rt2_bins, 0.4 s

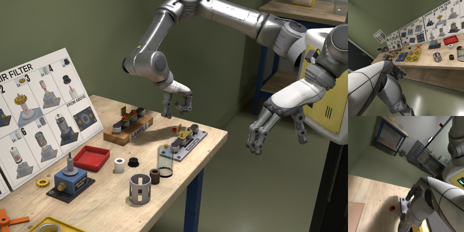R 485 -259 67, -2 4 -100, -97 -22 1, 21, tips 15 22 123, 18 72 123, 6 47 80, -11 44 71. L 479 305 276, 0 0 -100, -100 0 0, 104, tips 9 10 133, 25 -112 135, 6 -113 135, -11 -113 131. Base. Camera 1016 1026 745, -34 -83 -44, -94 35 6

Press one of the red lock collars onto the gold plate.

0 126 120 112 124 125 185 226 128 130 129 127 132 129 128 128 129 128 127 129 128 128 128 128 128 128 0 128 128 128 128 128 128 128 128 128 128 128 128 128 128 128
